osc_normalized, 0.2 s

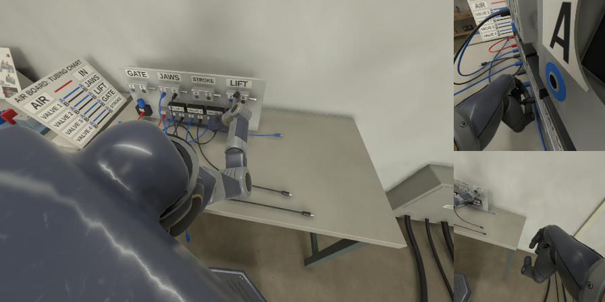R 380 -475 1271, 1 45 -89, 82 51 26, 10, tips 17 29 106, 18 64 108, 6 44 74, -10 40 66, -21 39 59. L 493 613 899, 36 32 -88, 67 -74 0, 1, tips 14 -35 105, 18 -58 107, 7 -45 63, -10 -43 56, -22 -42 51. Base. Head 50 50. Camera 80 55 1516, 41 49 -76, 77 -64 0

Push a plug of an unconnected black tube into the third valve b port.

[0.004, 0.001, -0.001, 0.000, 0.000, 0.000, 0.80, 0.000, 0.000, 0.000, 0.000, 0.000, 0.000, 0.000, 0.000, 0.000, 0.000, 0.000, 0.000, 0.000, 0.000, 0.000, -0.036, -0.018, -0.011, 0.000, 0.000, 0.000, 1.00, 0.000, 0.000, 0.000, 0.000, 0.000, 0.000, 0.000, 0.000, 0.000, 0.000, 0.000, 0.000, 0.000, 0.000, 0.000, 0.002, 0.002, -0.001, 0.000, 0.000]
